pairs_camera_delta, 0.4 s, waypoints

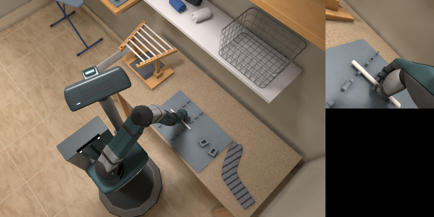R 119 69 1606, 2 41 91, 74 -62 26, 8, tips 15 36 124, 21 58 125, 4 59 125. Base. Camera 1531, -3 -41 -91

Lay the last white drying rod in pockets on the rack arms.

position x=+0 y=+0 z=-3 rotation rx=+0.1 ry=-0.1 rz=+0.0 grip=-8 thumb thumb_x=+1 thumb_y=+9 thumb_z=-3 index index_x=+0 index_y=-5 index_z=-2 middle middle_x=+0 middle_y=-2 middle_z=-1 | base forward=+0 left=+0 turn_left=+0.0
